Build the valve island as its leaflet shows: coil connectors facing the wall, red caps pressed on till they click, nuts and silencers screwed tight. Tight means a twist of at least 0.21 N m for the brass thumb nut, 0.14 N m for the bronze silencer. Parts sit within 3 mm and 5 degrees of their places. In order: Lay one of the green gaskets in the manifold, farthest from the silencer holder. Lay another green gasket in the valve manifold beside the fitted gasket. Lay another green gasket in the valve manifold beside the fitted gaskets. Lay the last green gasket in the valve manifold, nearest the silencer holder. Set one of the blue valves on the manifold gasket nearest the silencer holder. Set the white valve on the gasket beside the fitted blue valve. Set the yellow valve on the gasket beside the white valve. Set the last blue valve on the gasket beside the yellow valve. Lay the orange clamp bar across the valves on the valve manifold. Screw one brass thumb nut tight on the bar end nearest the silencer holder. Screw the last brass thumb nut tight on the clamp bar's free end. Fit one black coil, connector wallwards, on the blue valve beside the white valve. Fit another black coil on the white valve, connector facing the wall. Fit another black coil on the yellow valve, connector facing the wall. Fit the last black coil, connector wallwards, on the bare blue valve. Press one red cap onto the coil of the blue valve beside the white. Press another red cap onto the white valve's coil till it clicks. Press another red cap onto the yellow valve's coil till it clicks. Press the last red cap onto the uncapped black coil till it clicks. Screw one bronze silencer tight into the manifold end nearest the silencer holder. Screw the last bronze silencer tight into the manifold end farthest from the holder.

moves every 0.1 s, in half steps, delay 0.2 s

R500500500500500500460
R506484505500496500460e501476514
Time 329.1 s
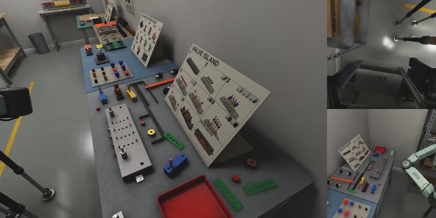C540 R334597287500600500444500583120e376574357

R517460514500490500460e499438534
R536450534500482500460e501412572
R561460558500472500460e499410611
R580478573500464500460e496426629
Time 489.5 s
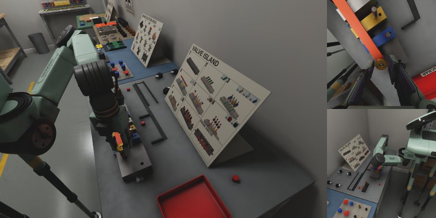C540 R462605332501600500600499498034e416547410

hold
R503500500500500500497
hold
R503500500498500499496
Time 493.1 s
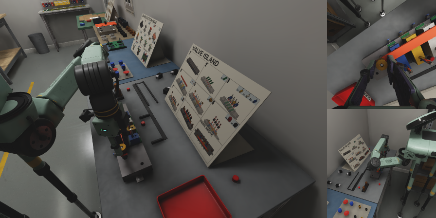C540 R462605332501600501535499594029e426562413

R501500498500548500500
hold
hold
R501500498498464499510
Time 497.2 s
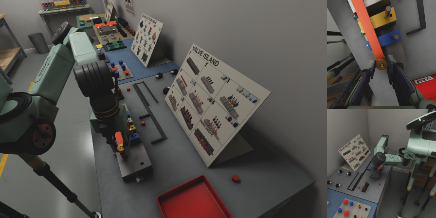C540 R462605332501600500600499503028e416546410

R503498500500616500500e548576515
R503500500500620500500e542566510
R503500500500620500500e521534503
R503500497500622500500e510514501
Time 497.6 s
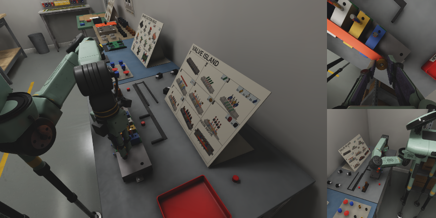C540 R462605332501600500573499432028e424560413

R503500497500624500500e505502497
R503500497502622501500e504494498
R503500497501620498500e500492497
R503500497501620498500e498490499
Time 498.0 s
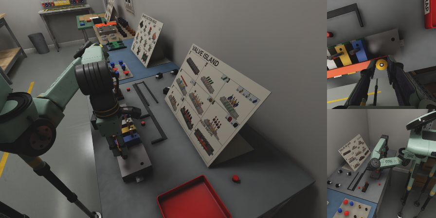C540 R462605333500600499494499400028e425562413

R501500496501622498500e507502498
R501500496500622500500e507504498
R501500496500622500500e501496498
R501500496500624500500e501496498
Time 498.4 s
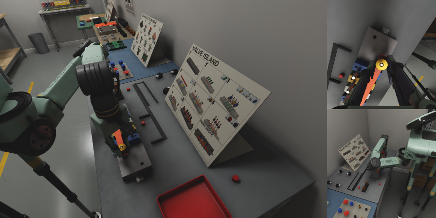C540 R463605333500600500419500441028e425561413

R501500496500622500500e503502500
R500500497500620500500e503504500
R500500497500622500500e500500500
R500500497500624500500e500500500
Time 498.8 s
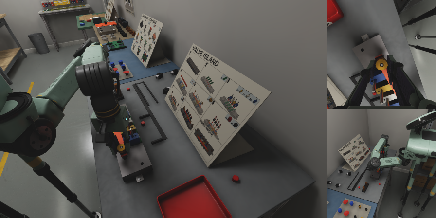C540 R463605333501600501407500536028e426561413

R500500497502624501500e500496500
R500500497502620501500e506504500
R500500497502618501500e504504501
R500500500500474500500e497496500
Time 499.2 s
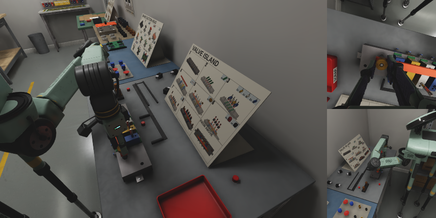C540 R463605332501600501459500591028e426561413

hold
hold
hold
hold
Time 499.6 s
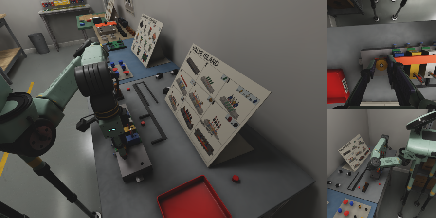C540 R462605332500600501460499591028e425560413

R501500498500530500500e499498502
R503500500500558500500e499500502
R503500500500562500500
R503500500500550500500e504508501
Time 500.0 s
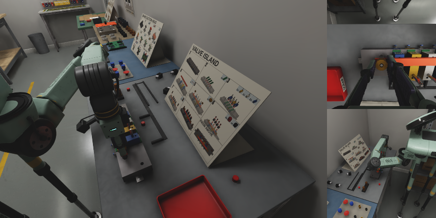C540 R462605332501600501472499596028e425560413

R501500498500530500500
R501500498500514500500
hold
hold
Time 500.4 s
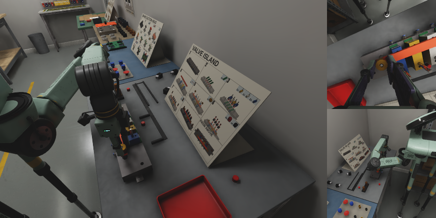C540 R462605332500600501500499600028e426561413

R500500500500500500500
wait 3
R500500500500500500510
R500500500500500500509
hold
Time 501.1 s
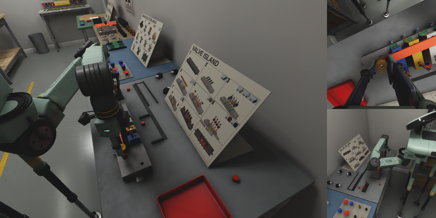C540 R462605332500600501500499600028e426561413

hold
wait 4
R500498500500502500500
R500498500501504498500
hold
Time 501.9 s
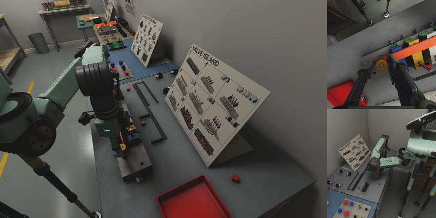C540 R462605333500600501501499600037e426562413

hold
R500480500
R502460501
R504448514498496499500e476474500
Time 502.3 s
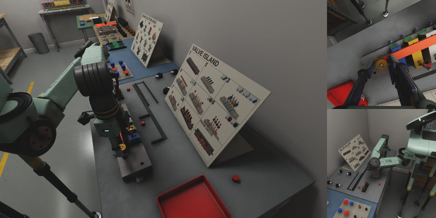C540 R462605333501600501502499600037e426561413

R505448534499490502505e445458502
R512458569499484502500e426478512
R517472600500478500500e406494516
R519486618500474500500e397498514
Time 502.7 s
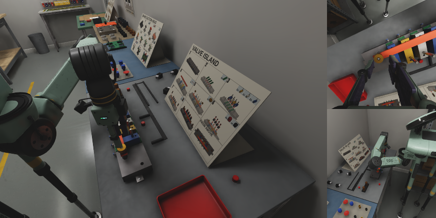C540 R464593340500600501495499600042e416555413

R517496621500474500500e403494505
R518500619501476498500e413490499
R518500619503476500500e438500498
R520500623503474500500e458514503
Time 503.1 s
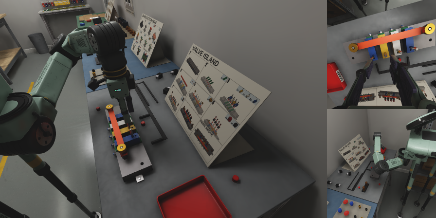C540 R467591362500600499479501598042e396554415

R521502622501474498500e467510501
R519502621501474498500e467480489
R518500619503474500500e478476489
R522500620503476500500e498490496
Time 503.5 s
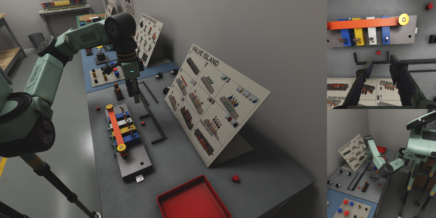C540 R471591388501600499461501592042e387555414

R528502620503476500500
R536502617503474500500
R546502612501474498500
R564502596501476498500
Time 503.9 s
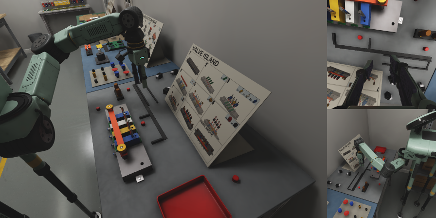C540 R476591414500600499445501583042e390554415

R582508585503474500500
R586536562503474500500
R579566540503474500500
R555586522503476500500
